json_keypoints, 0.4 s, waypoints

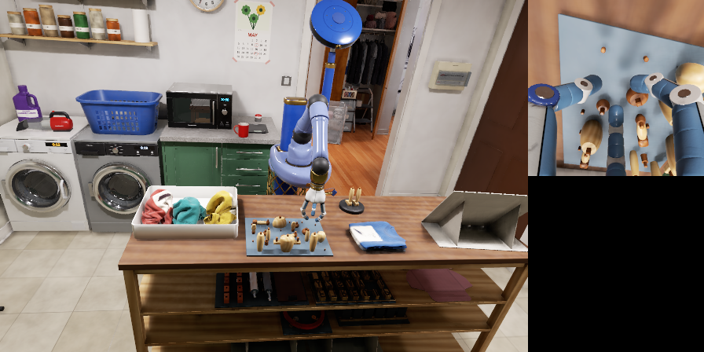R 559 -58 75, 0 0 -100, 92 -38 0, 35, tips 0 -26 146, 22 13 146, -22 13 147. Base. Camera 1718 -512 860, -88 17 -44, 15 99 7
{"arm": {"points": [559.8, -58.1, 194.6, 534.0, -47.4, 74.7, 584.9, -68.3, 74.5], "thumb": [0.0, -25.5, 146.5], "index": [22.1, 12.9, 146.4], "middle": [-22.0, 12.8, 146.5]}, "base": [0.0, 0.0, 0.000]}

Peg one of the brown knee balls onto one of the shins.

{"arm": {"points": [556.5, -67.0, 182.4, 531.7, -54.3, 62.5, 580.7, -79.2, 62.3], "thumb": [0.0, -24.7, 146.5], "index": [22.2, 13.0, 146.3], "middle": [-22.1, 12.9, 146.4]}, "base": [0.2, 0.0, 0.000]}
